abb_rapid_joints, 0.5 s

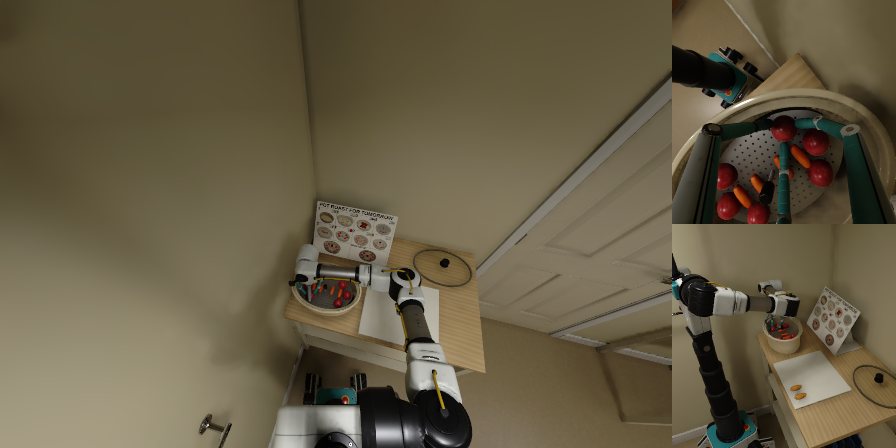R joints 69 9 -91 91 77 -84 76, 479 122 91, -14 5 -99, 98 11 -14, 38, tips 0 -25 199, 22 13 199, -21 13 199. Torso joints 537. Base. Camera 51 -4 1194, 61 0 -79, 0 -100 0
MoveAbsJ [68.9,9.0,-91.5,90.9,77.4,-83.9,76.4], vmax, fine, tool0;
g_MoveTo 37.7;
Set_thumb [0.0,-25.3,198.9];
Set_index [22.2,13.1,199.2];
Set_middle [-21.2,12.6,199.3];
Set_torso [536.8];
Set_base [0.0,0.0,0.0];

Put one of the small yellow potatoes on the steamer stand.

MoveAbsJ [73.6,15.9,-88.4,102.7,81.7,-88.5,77.4], vmax, fine, tool0;
g_MoveTo 47.7;
Set_thumb [0.0,-29.8,198.9];
Set_index [26.0,14.7,199.2];
Set_middle [-26.0,15.5,199.3];
